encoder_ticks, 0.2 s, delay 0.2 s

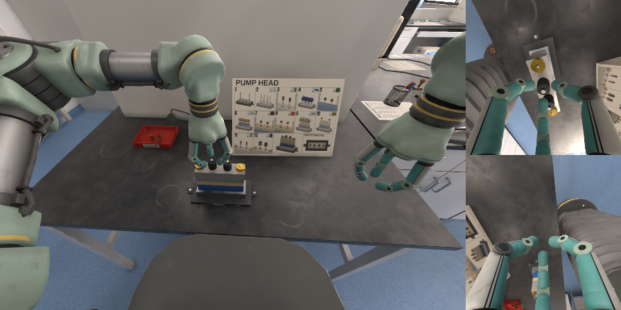R joints 111 62 -81 128 -114 133 60, 346 -290 1039, 0 0 -100, -77 64 0, 21, tips 0 -18 147, 16 10 146, -16 9 147. L joints 109 27 -93 111 -107 108 64, 427 80 992, 0 -1 -100, 97 25 0, 31, tips 0 23 147, 21 -12 146, -20 -12 147. Torso joints 295. Base. Head 3 45. Camera 107 3 1332, 70 4 -71, 5 -100 0
3311,2758,1121,3500,749,3558,2735,21,0,-18,147,16,10,146,-16,9,147,3283,2355,988,3311,829,3272,2775,31,0,23,147,21,-12,146,-20,-12,147,295,0,0,2048,2082,2560

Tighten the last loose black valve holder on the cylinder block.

3311,2758,1121,3499,749,3558,2735,21,0,-18,147,16,10,146,-16,8,146,3231,2353,1046,3315,761,3340,3454,31,0,23,147,21,-12,146,-20,-12,147,295,0,0,2048,2082,2560
